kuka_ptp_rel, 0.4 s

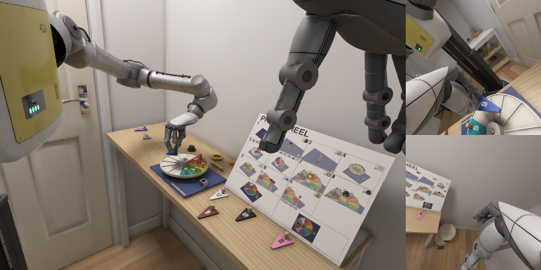R joints 46 83 -12 118 -101 91 -138, 515 -333 438, 0 0 -100, 100 0 0, 104, tips 9 -10 133, 25 112 135, 7 113 135, -11 113 131. L joints 28 64 -36 110 116 -101 -105, 403 321 116, -14 -18 -97, 86 47 -21, 1, tips 17 -40 134, 26 -59 135, 6 -57 135, -11 -47 60. Torso joints 823. Base. Camera 359 -525 519, 17 91 -38, 99 -16 5

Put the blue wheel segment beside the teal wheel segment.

R: PTP_REL {A1 0.06, A2 0.04, A3 0.04, A4 0.18, A5 0.05, A6 0.08, A7 0.15}
L: PTP_REL {A1 7.54, A2 -4.51, A3 -11.55, A4 -0.03, A5 -1.67, A6 1.81, A7 -2.53}
L: GRIP(0.0)
